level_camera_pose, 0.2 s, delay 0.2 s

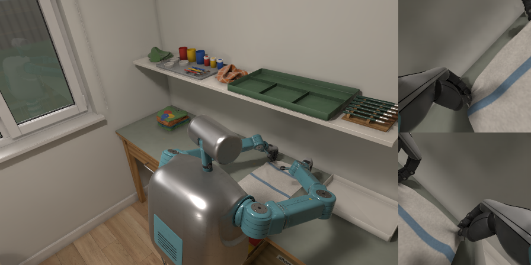R 502 1013 1153, 26 92 29, 62 -39 68, 0, tips 14 43 124, 22 48 125, 5 49 125. L 357 1051 1325, 9 99 7, -79 11 -61, 0, tips 18 -44 122, 22 -58 125, 5 -55 124. Base. Camera 1875, -5 52 85, 100 9 0
R626753538526592529562461568000t500500500i500500500m500500500 L589763581509599507421511439000t500500500i500500500m500500500 B500500500

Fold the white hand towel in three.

R621747535528591529563459566000t507539477i495472484m500486492 L586754579517598513422522442000t503468481i497527486m500510495
